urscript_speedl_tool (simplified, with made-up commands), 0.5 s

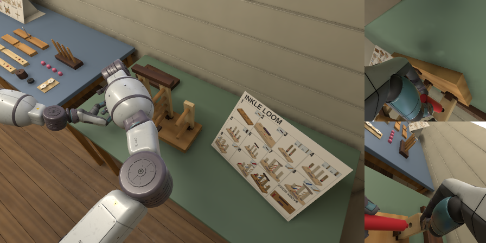R -292 709 754, 19 94 29, -47 -17 87, 0, tips 17 53 152, 25 64 155, 9 56 78. L -357 759 656, 55 1 84, -72 -51 48, 9, tips 22 -37 153, 24 -76 155, 9 -56 78. Base. Camera 1637, -2 81 59, 100 3 0

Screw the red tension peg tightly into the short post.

right: speedl(in_tool([0.000, 0.000, 0.000, 0.00, 0.00, 0.00]), a=5)
right: rq_move(255)
right: set_thumb([0.000, 0.000, 0.000])
right: set_index([0.000, 0.000, 0.000])
right: set_middle([0.000, 0.000, 0.000])
left: speedl(in_tool([0.006, -0.005, 0.016, -0.09, -0.01, 0.00]), a=5)
left: rq_move(255)
left: set_thumb([0.000, 0.000, 0.000])
left: set_index([0.000, 0.000, 0.000])
left: set_middle([0.000, 0.000, 0.000])
set_base([0.000, 0.000, 0.000])
